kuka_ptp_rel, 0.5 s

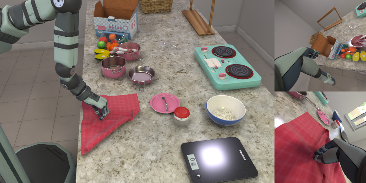R joints 140 53 -65 129 -34 43 -25, 185 -538 13, -1 1 -100, 51 -86 -1, 1, tips 13 31 105, 18 44 106, 3 46 105, -11 43 102. L joints 157 -12 62 70 67 -39 -8, 473 -75 445, 0 0 -100, -100 0 0, 81, tips 13 10 103, 18 -89 104, 3 -89 105, -11 -90 102. Torso joints 837. Camera -316 -1137 741, 61 49 -63, 61 -79 -3

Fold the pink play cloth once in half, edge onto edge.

R: PTP_REL {A1 0.01, A2 -0.03, A3 -0.01, A4 -0.12, A5 0.07, A6 -0.13, A7 0.12}
R: GRIP(0.0)
R: SET_thumb({thumb_x 0.2, thumb_y 8.5, thumb_z -3.3})
R: SET_index({index_x -0.4, index_y -3.4, index_z -1.7})
R: SET_middle({middle_x -0.2, middle_y -2.9, middle_z -1.4})
R: SET_ring({ring_x 0.0, ring_y -2.8, ring_z 0.9})
